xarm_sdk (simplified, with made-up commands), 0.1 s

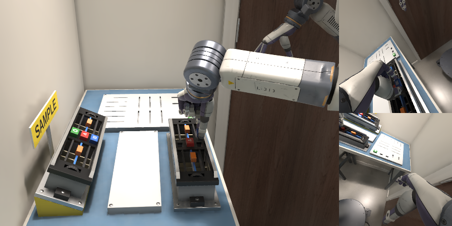R 332 44 138, -20 3 -98, 71 69 -13, 96, tips 15 -12 123, 21 106 124, 4 106 125, -13 107 122, -28 104 102. L 179 488 91, 1 0 -100, -86 51 -1, 11, tips 15 -29 124, 15 -64 126, 7 -45 62, -10 -43 56, -22 -42 51. Base. Camera -352 943 470, 74 -51 -44, -56 -83 1
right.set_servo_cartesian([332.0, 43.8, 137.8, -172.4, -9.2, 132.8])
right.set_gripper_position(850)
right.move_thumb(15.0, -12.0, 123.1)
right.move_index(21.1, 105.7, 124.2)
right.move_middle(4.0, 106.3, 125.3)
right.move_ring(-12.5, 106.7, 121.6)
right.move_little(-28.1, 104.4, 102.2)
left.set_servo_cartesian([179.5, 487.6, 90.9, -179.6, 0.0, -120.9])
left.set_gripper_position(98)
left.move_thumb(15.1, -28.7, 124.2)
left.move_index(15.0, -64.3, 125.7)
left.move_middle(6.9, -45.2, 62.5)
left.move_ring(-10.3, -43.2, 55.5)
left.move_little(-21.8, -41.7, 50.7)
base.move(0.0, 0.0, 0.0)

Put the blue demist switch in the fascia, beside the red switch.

right.set_servo_cartesian([332.4, 43.8, 137.9, -172.4, -9.1, 132.8])
left.set_servo_cartesian([179.5, 488.0, 80.0, -179.9, 0.0, -120.9])
left.set_gripper_position(0)
left.move_thumb(16.2, -43.4, 120.3)
left.move_index(17.1, -49.7, 121.5)
left.move_middle(6.9, -44.4, 63.1)
left.move_ring(-10.5, -43.5, 55.3)
left.move_little(-21.3, -41.2, 51.6)
